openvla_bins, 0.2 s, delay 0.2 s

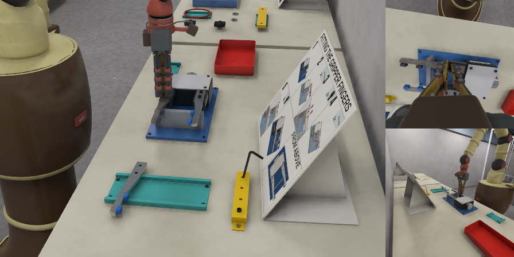R -78 -107 1385, 1 86 51, -3 -51 86, 9. Base. Camera 691, -1 -86 -50

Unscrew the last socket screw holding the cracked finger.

129 128 127 128 98 111 14 128 128 128
